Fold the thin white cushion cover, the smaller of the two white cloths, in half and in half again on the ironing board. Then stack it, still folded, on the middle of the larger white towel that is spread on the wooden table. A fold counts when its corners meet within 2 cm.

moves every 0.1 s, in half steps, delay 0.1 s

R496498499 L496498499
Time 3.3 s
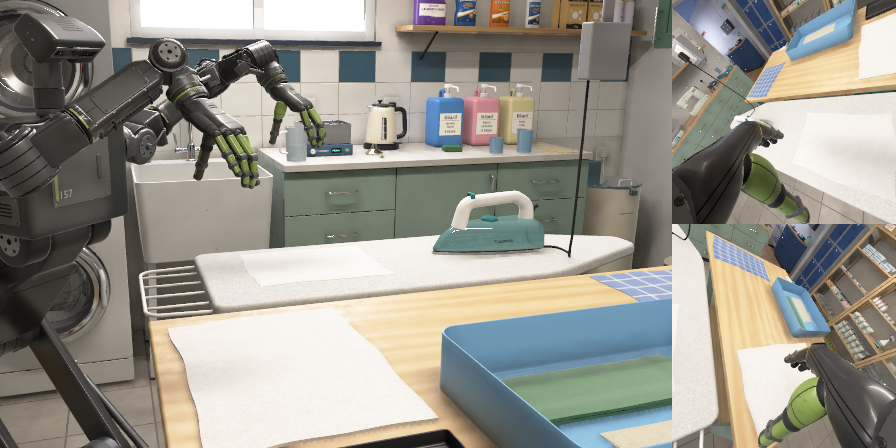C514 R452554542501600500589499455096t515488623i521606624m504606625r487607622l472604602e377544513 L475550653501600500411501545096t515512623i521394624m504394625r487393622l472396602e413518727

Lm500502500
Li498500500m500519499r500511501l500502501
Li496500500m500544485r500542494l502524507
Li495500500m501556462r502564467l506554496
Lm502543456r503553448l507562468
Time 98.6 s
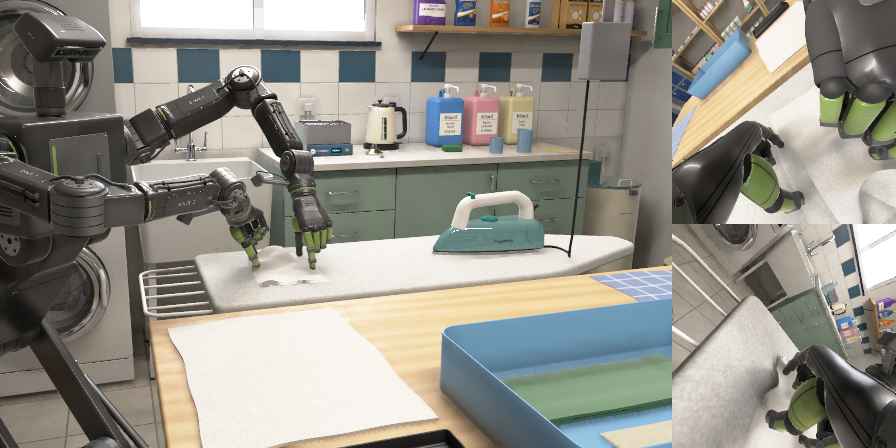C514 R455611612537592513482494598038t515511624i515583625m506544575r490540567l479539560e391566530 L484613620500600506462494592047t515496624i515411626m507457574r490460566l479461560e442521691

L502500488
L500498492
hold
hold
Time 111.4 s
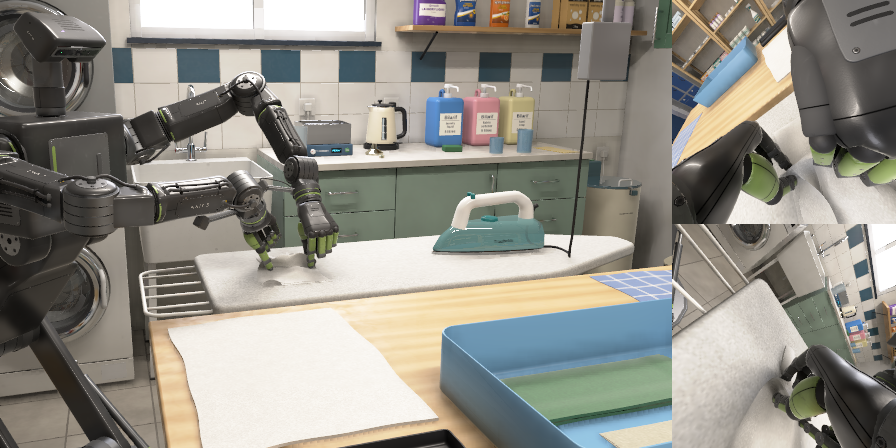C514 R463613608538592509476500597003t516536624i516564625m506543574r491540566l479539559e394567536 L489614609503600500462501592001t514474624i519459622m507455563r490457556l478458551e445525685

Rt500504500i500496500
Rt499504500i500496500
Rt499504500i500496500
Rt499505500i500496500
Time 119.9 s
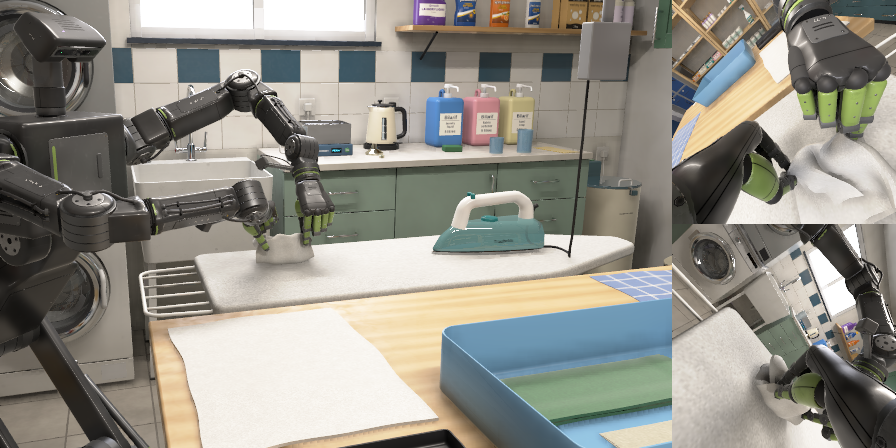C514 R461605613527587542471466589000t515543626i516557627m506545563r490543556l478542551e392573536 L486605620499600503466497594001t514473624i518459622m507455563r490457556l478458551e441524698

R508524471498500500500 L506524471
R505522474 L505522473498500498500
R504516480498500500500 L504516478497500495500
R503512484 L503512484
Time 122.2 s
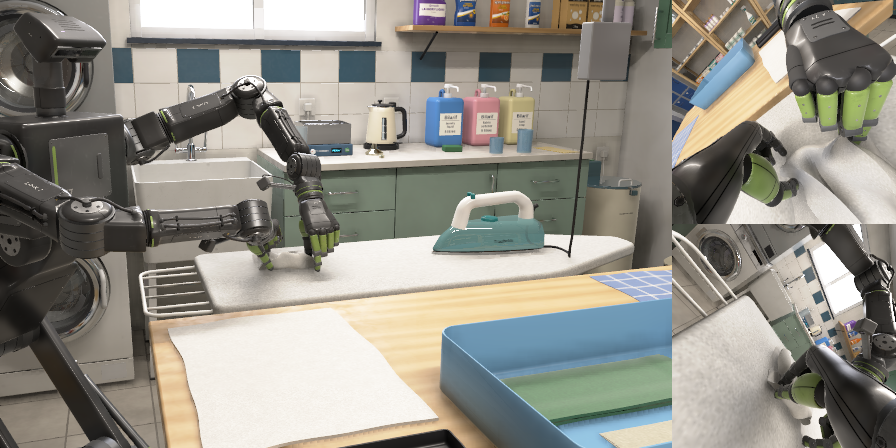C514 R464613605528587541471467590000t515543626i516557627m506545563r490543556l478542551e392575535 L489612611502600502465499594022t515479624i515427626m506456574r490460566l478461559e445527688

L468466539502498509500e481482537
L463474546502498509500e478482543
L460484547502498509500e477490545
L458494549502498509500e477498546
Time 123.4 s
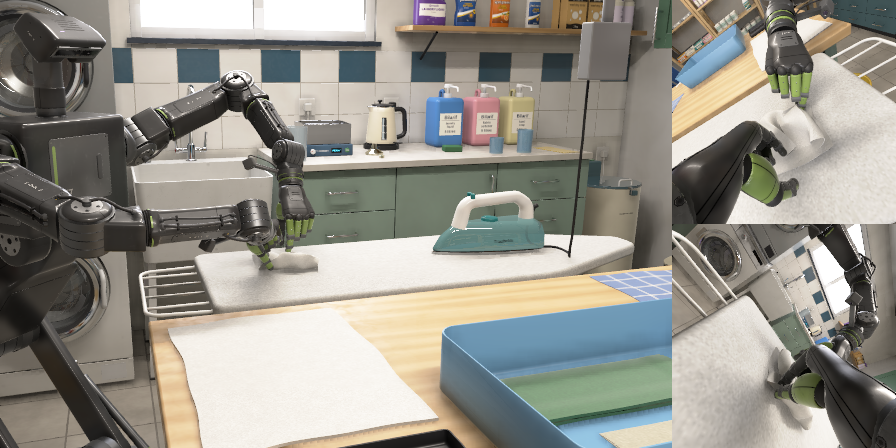C514 R464612605528587541471467590000t515543626i516557627m506545563r490543556l478542551e392575536 L471609634486599505462490592022t515479624i515427626m506456574r490460566l478461559e434525710

hold
L507498495
L514500492
L511504494
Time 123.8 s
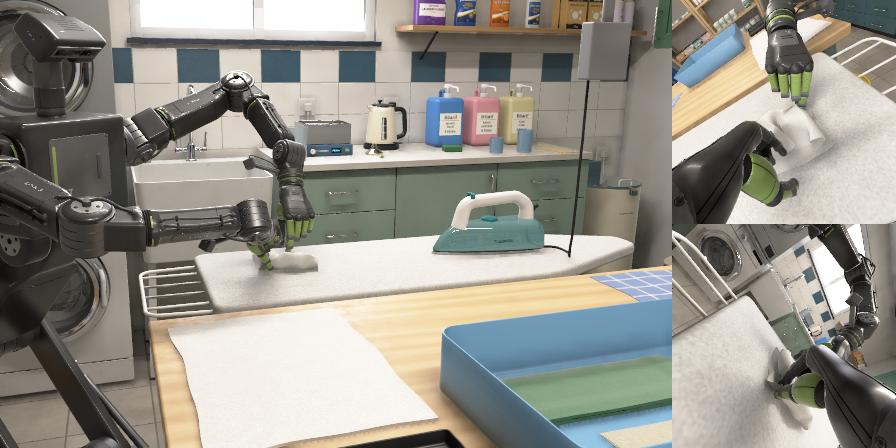C514 R464612605528587541471467590000t515543626i516557627m506545563r490543556l478542551e392575536 L472609634485599505462490592022t515479624i515427626m506456574r490460566l478461559e434525710

L503506496
L498508500
L498508500
L503504505
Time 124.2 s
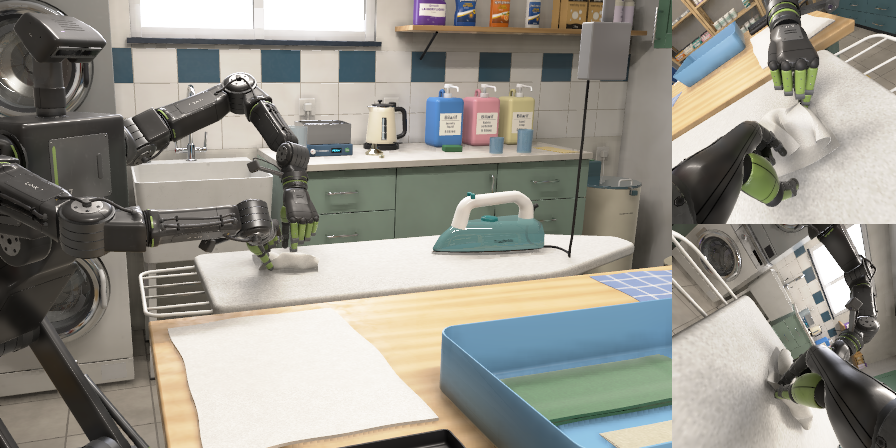C514 R464612605528587541471467590000t515543626i516557627m506545563r490543556l478542551e392575535 L474611633485599505462490592022t515479624i515427626m506456574r490460566l478461559e436526709

L509500508
L512498510
L514496511
L514496511
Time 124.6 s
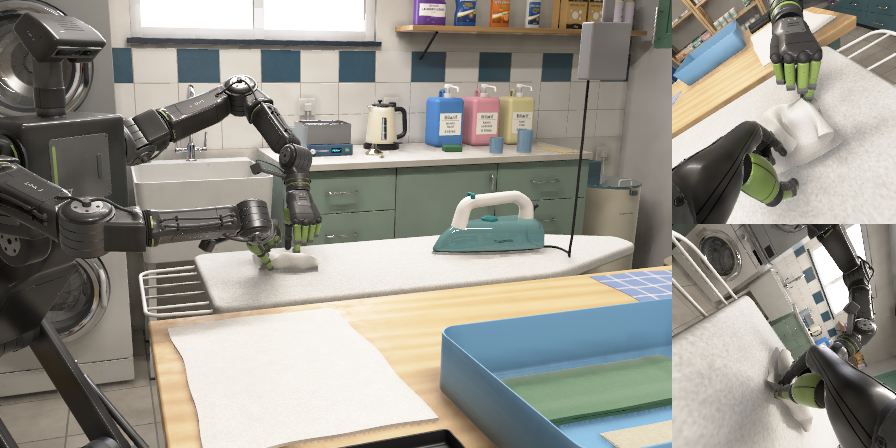C514 R464612605528587541471467590000t515543626i516557627m506545563r490543556l478542551e392575535 L476612635485599505462490592022t515479624i515427626m506456574r490460566l478461559e436528709

L512498510
L512498510
L512498510
L512498510
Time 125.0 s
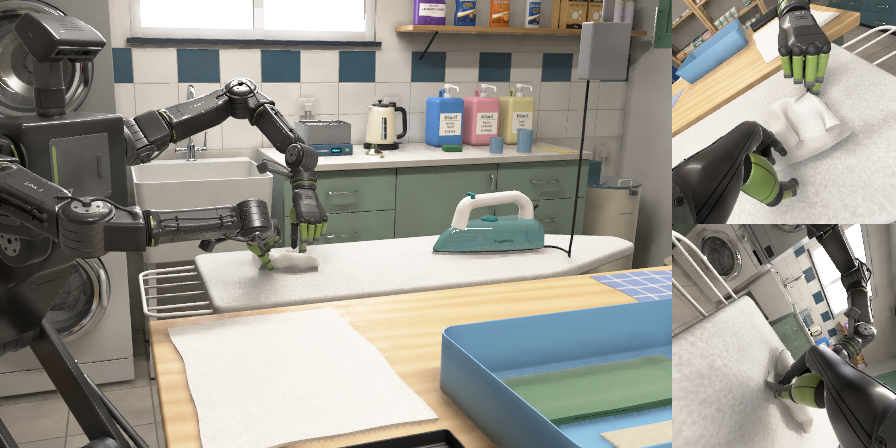C514 R464612605528587541471467590000t515543626i516557627m506545563r490543556l478542551e392575535 L479612638485599505462490592022t515479624i515427626m506456574r490460566l478461559e436530710

L512498510
L507498505
hold
hold
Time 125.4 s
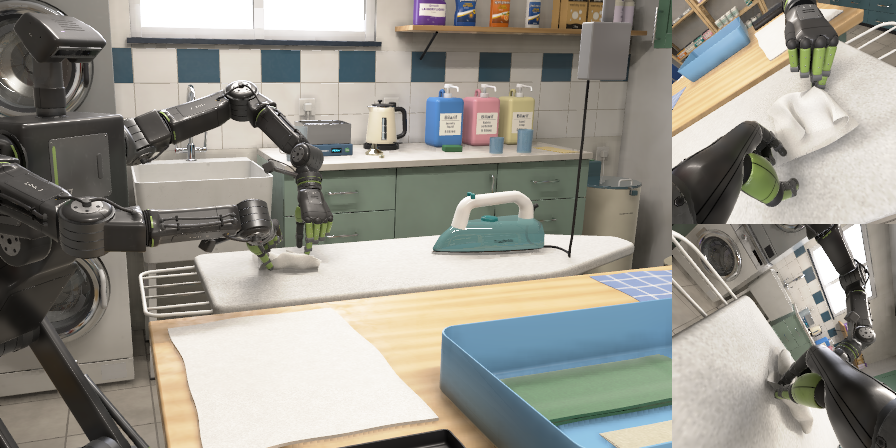C514 R464612605528587541471467590000t515543626i516557627m506545563r490543556l478542551e392575535 L482612640485599505462490592022t515479624i515427626m506456574r490460566l478461559e436531711

hold
hold
L495486495
L492478490
L485484483
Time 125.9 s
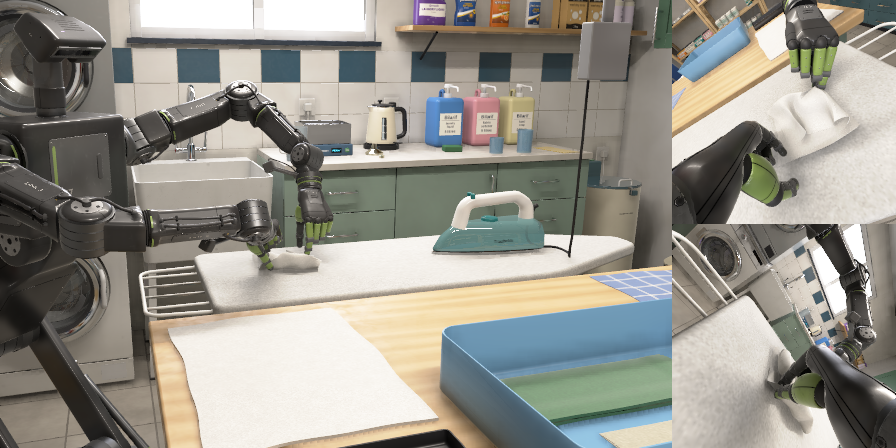C514 R464613605528587541471467590000t515543626i516557627m506545563r490543556l478542551e392575535 L482611639485599505462490592022t515479624i515427626m506456574r490460566l478461559e436531711

L482494478
L480498476
L480500476
L485504485
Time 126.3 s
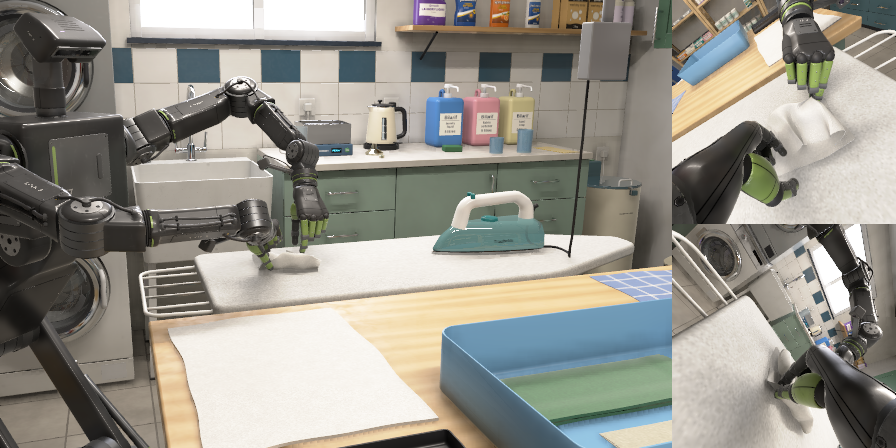C514 R464612605528587541471467590000t515543626i516557627m506545563r490543556l478542551e392575535 L479610635485599505462490592022t515479624i515427626m506456574r490460566l478461559e436528709

L493508495
L498510500
L500508500
L501504504
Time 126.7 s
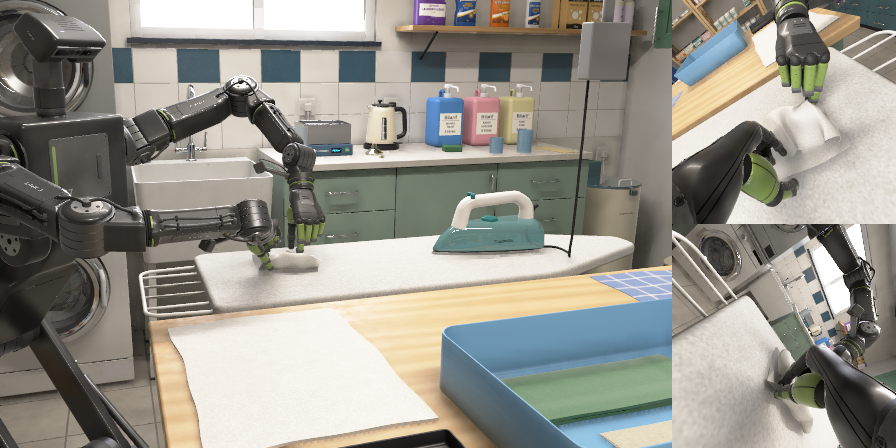C514 R464612605528587541471467590000t515543626i516557627m506545563r490543556l478542551e392575535 L478612633485599505462489592022t515479624i515427626m506456574r490460566l478461559e437528708

L506500509
L508498512
L508498514
L508498514
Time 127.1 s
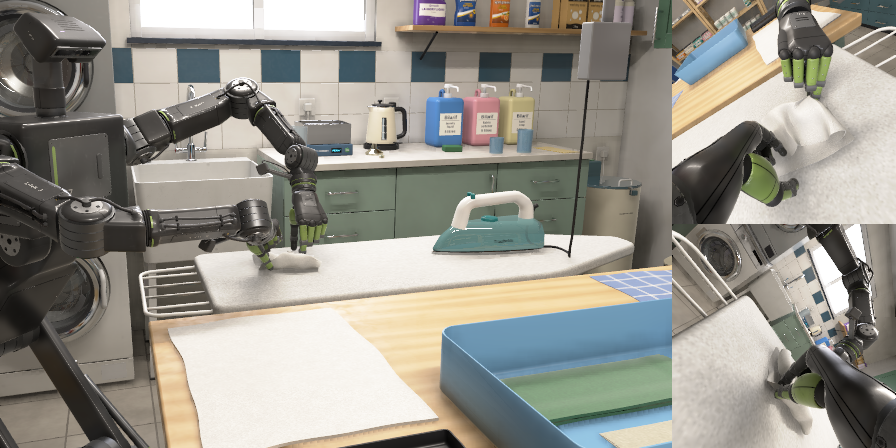C514 R464612605528587541471467590000t515543626i516557627m506545563r490543556l478542551e392575535 L479612635485599505462490592022t515479624i515427626m506456574r490460566l478461559e437530708

L510498512
L510498510
L508498512
L508498514
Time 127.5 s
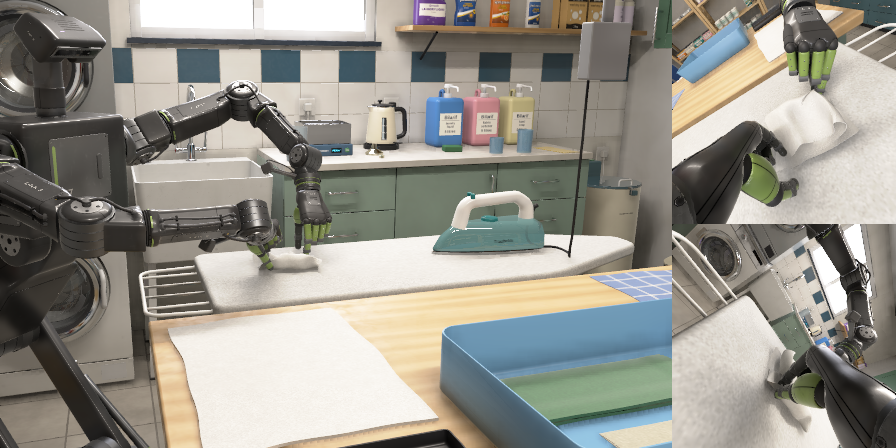C514 R464612605528587541471467590000t515543626i516557627m506545563r490543556l478542551e392575535 L482612638485599505462490592022t515479624i515427626m506456574r490460566l478461559e437531710

L508498512
hold
L500498500
hold
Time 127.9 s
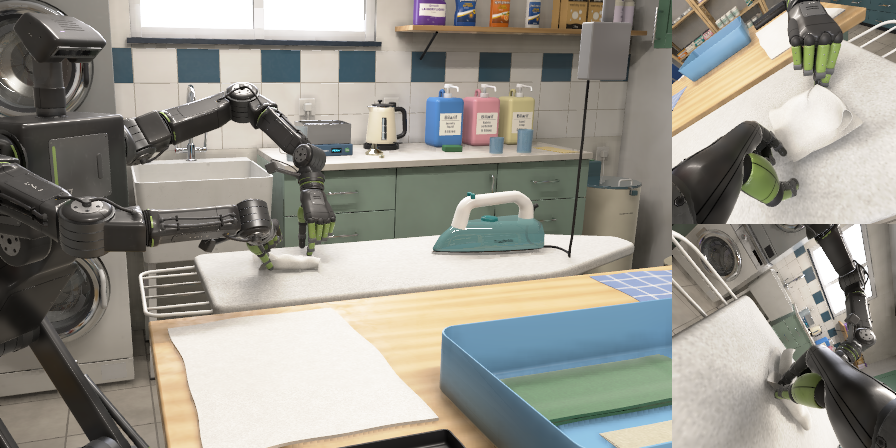C514 R464612605528587541471467590000t515543626i516557627m506545563r490543556l478542551e392575535 L484612640485599505462490592022t515479624i515427626m506456574r490460566l478461559e437532711

Li500501499
Rt503525490i505476490 L498496500
R498498502t502515495i503484494m500499502r500499502l500499501 L500484502498498498500
Rt500494499i500502498m500500504r500498505l501498505 L501470504496496497500
R495496503t500482499i499516499m500497508r500496507l500499506 L507462516496496497500i500499501
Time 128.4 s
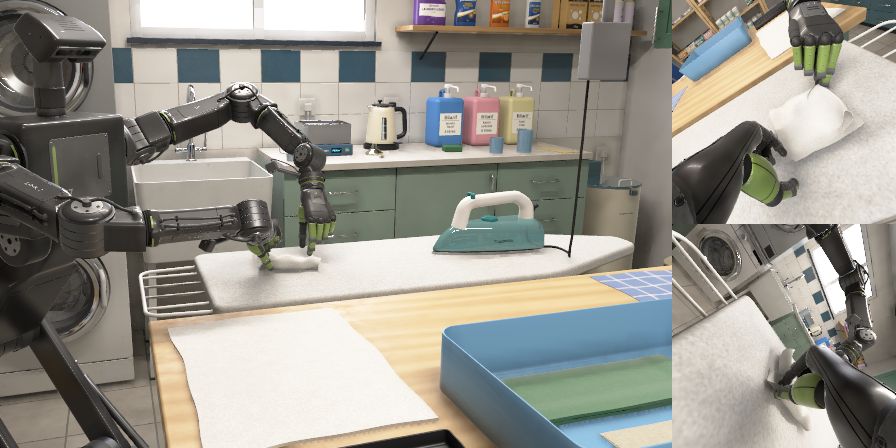C514 R464613605528587541471467590000t515542626i516557627m506545563r490543556l478542551e392575536 L484611640486599504462490592021t515479624i515428625m506456574r490460566l478461559e436532711

Rt501483498i499518499m500499508r500498507l501498507 L515458525496496497500
R495494503t500481499i499515500r500499505 L522462533496496497500e486498518
R495494503t500491500i500505500m500500502r500501503 L527470540496496497500
Rm500500502r500500502l500500501 L529478542496494497500
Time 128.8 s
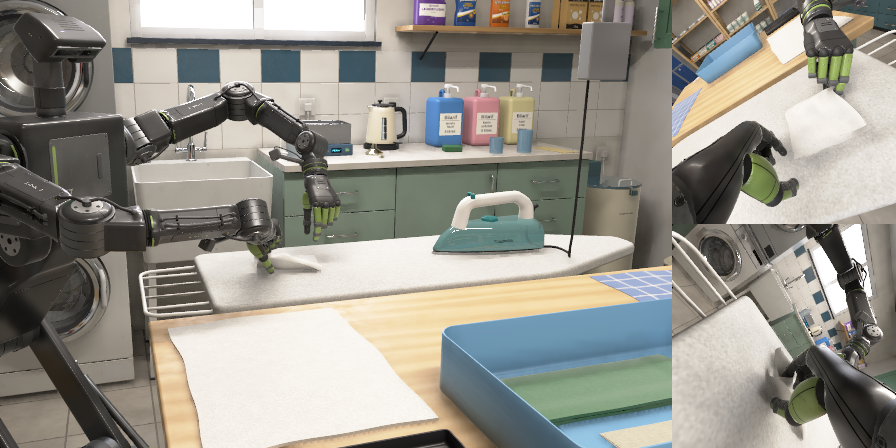C514 R463612606528587541471467590018t515526624i515573625m506543572r490540564l479539558e392575536 L487604645487599501459494591022t515479624i515427626m506456574r490460566l478461559e433531716

R496496501t500499500i500499500r500500501 L528482544496494497500
R495496503 L529486542496496497500
R497492504498500500500 L527488540496496497500
R500474502488502498500 L521492530498496498500
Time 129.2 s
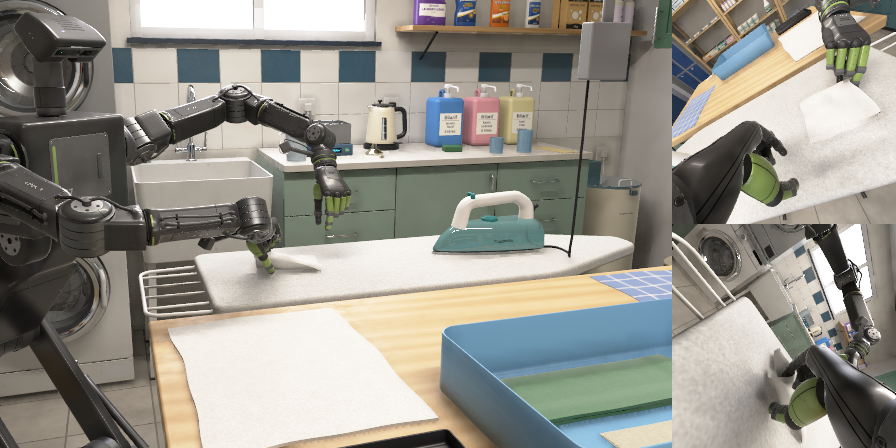C514 R463612606528587541471467590022t515521624i515573625m506543574r490540566l479539559e392575535 L494600655489599497455498589022t515479624i515427626m506456574r490460566l478461559e431534720

R506454501478502498500 L514494523498496498500
R516452501472502499500 L506496511
R522464502472500499500
R516480503482500499500
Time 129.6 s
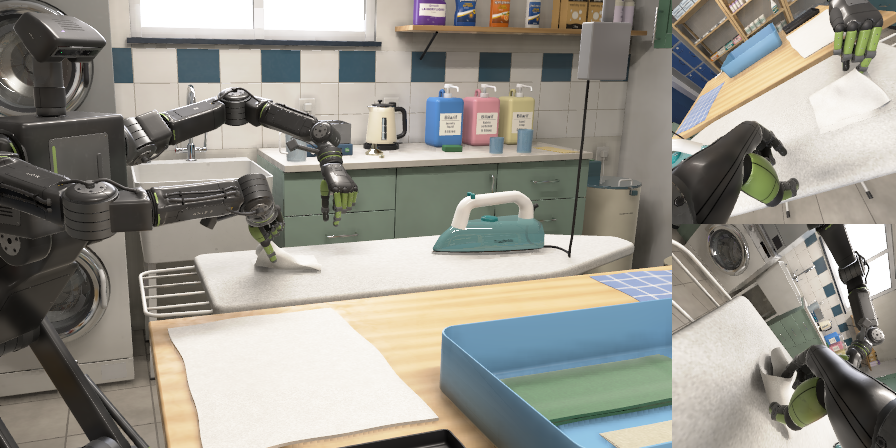C514 R465605606529592528472481594022t515521624i515573625m506543574r490540566l479539559e395566537 L498599660491599495453500588022t515479624i515427626m506456574r490460566l478461559e430536721

R504492501
hold
hold
hold
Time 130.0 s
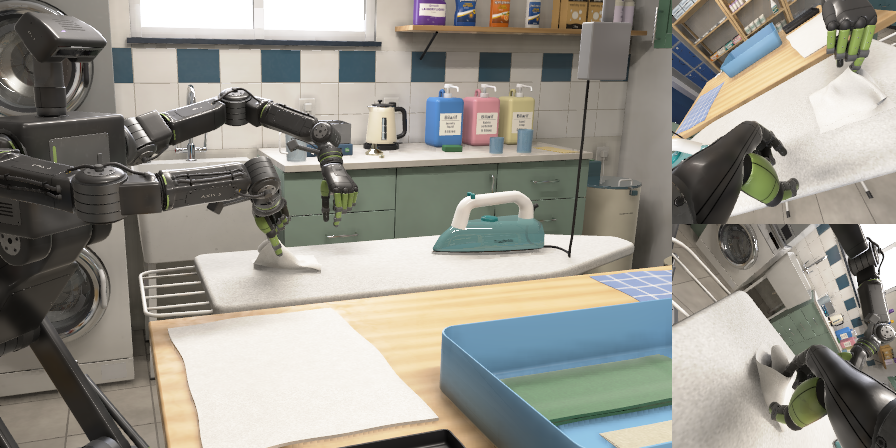C514 R468603606530593520472488595022t515521624i515573625m506543574r490540566l479539559e397562541 L498599660491599496453500588022t515479624i515427626m506456574r490460566l478461559e430536721

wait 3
R498498500 L496496499
hold
hold
R496498499
hold
R489500496 L490498486502502500500
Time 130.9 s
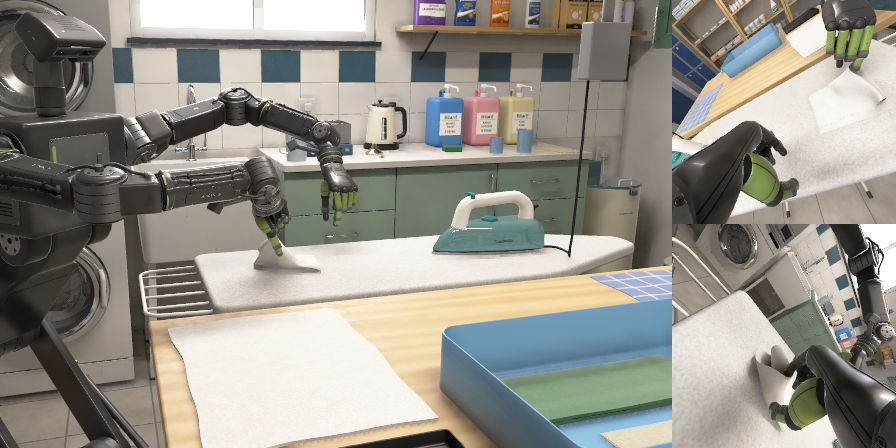C514 R468603607530593520472488595022t515521624i515573625m506543574r490540566l479539559e397562541 L498599660491599496453500588022t515479624i515427626m506456574r490460566l478461559e430536721

R479502492 L483500472504504501500
R470502486e489496471 L474504454506504503500
R465500483 L470508445506504503500
R463496483 L466512443506506503500
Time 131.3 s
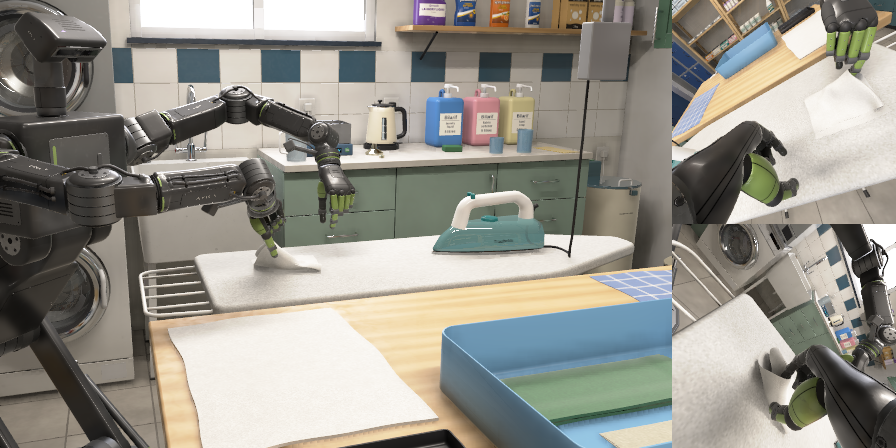C514 R464604605530593520472488595022t515521624i515573625m506543574r490540566l479539559e395562536 L496600654489599498455497589022t515479624i515427626m506456574r490460566l478461559e431534718

R463492483 L466516445506506503500
R467486483 L467524451505506505500
R470482484 L469530459505506505500
R476484487 L475528471504506503500
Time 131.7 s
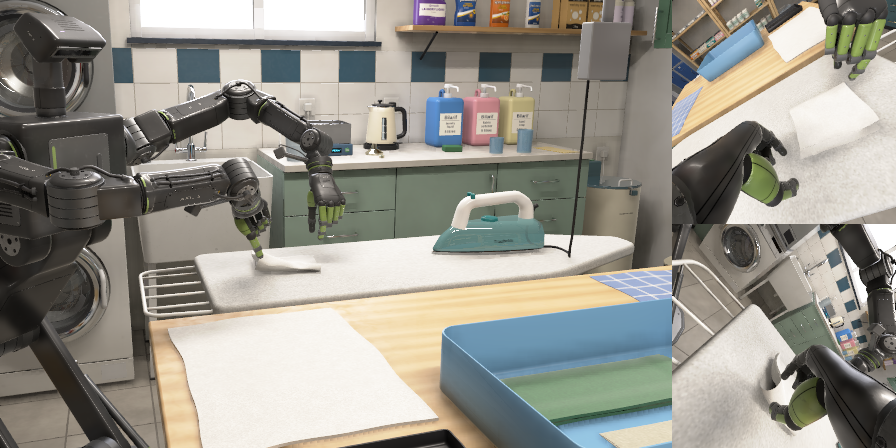C514 R457602601530593520472488595022t515521624i515573625m506543574r490540566l479539559e390562528 L489604643486599503459491591022t515479624i515427626m506456574r490460566l478461559e435530712

R481488490 L481524484504504503500
R489492494 L489512494
L494502499
hold
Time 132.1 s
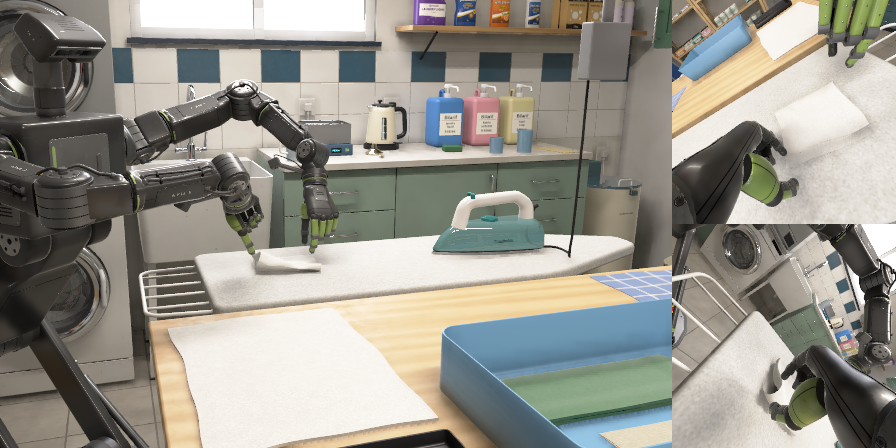C514 R454600599530593520472488595022t515521624i515573625m506543574r490540566l479539559e388561524 L485610639484599506462488592022t515479624i515427626m506456574r490460566l478461559e438531709

hold
R506496503t500499500i500501500 L494498487
R515496509496502499500 L492498476
R524498513494504499500 L496502481
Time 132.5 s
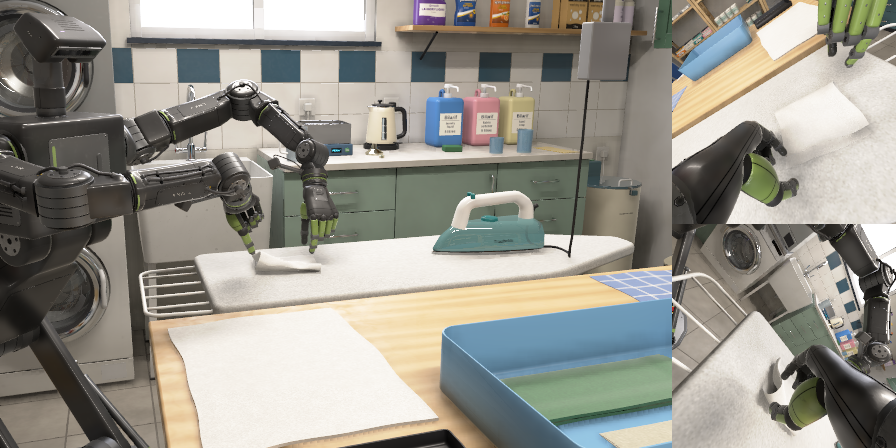C514 R454600599530593520472488595023t515521624i515573625m506543574r490540566l479539559e388561525 L485610638484599506462488592022t515479624i515427626m506456574r490460566l478461559e438530708

R532500514494504497500 L497506493
R533502517494504497500i500499500 L498508500
R531508518494504497500 L496508501
R528514515494504497500 L495504503
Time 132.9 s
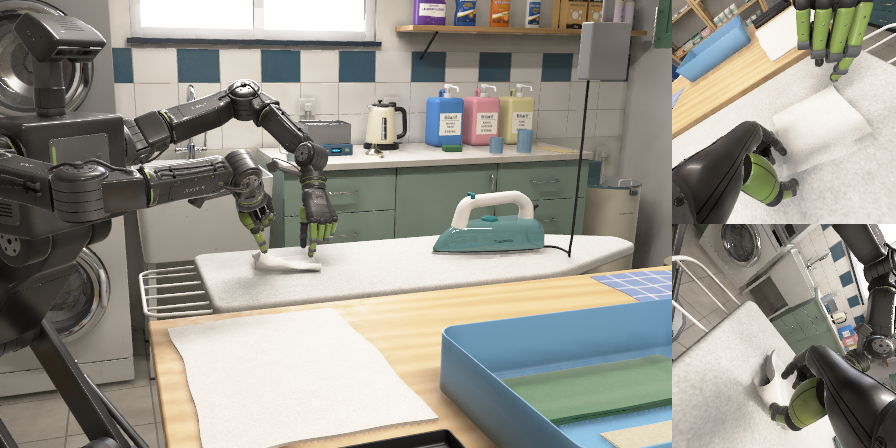C514 R461600603531594516474492596024t515520624i515574625m506543574r490540566l479539559e393559532 L485611636484599506462488592022t515479624i515427626m506456574r490460566l478461559e439530706

R522518510494504499500e514498531 L495500507
R515518507496504499500e510494522 L494498511
R509514504496504497500e506498513 L493498513
Re502504509 L494498511e497496504
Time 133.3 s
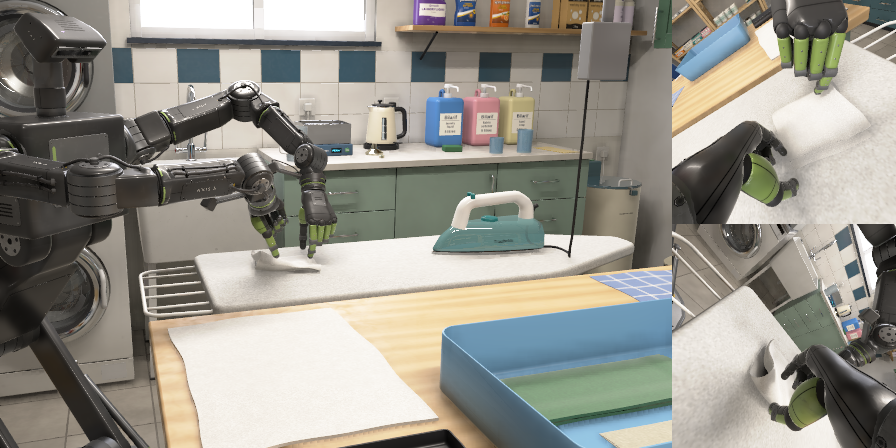C514 R467604605532594511477496597023t515520624i515573625m506543574r490540566l479539559e396559538 L484612637484599506462488592022t515479624i515427626m506456574r490460566l478461559e438531707

R498500500 L492498511i500501499e497496504
L494498509
L494498509
hold
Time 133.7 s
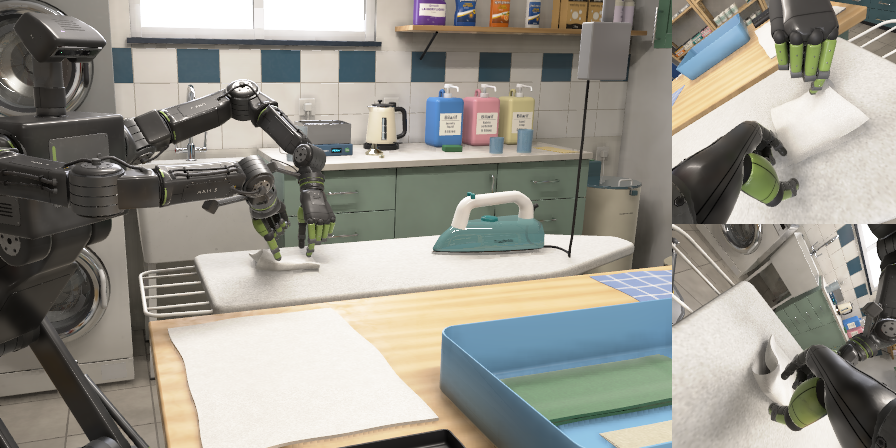C514 R467606605533594510478498598023t515520624i515573625m506543574r490540566l479539559e396559539 L483613640484599506462488592022t515479624i515427625m506456574r490460566l478461559e437531709

hold
hold
hold
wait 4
R496510497
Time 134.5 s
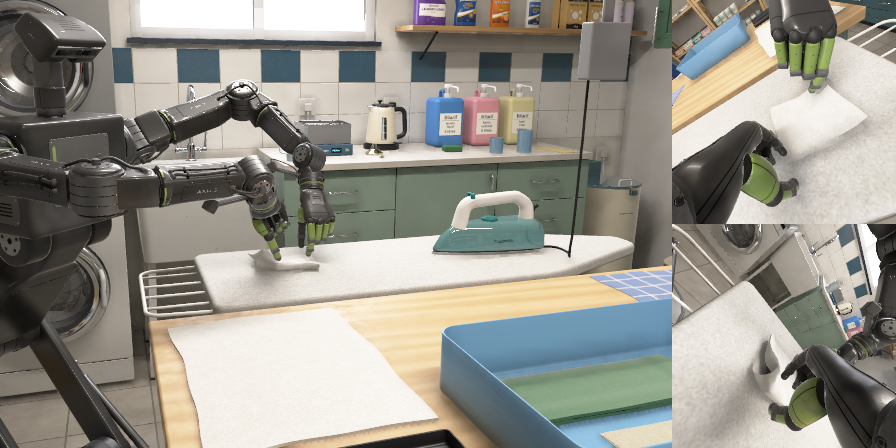C514 R467606605533594510478498598023t515520624i515573625m506543574r490540566l479539559e396559539 L483612640484599506462488592022t515479624i515428625m506456574r490460566l478461559e437531710

R496524497
R496530497
R498528500
R498524500
